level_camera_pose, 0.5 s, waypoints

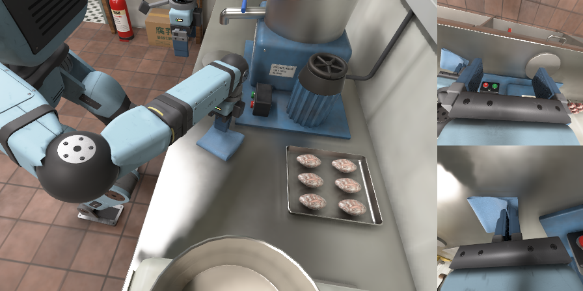R 35 544 482, -10 98 -16, 50 19 85, 3. L -77 403 674, 0 100 0, 14 0 99, 94. Camera 576, 4 80 60, 100 -5 0
R509636370490598484550519585003 L481601419500600500514500599094

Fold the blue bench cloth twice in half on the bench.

R508639371490598484550519585004 L481601418
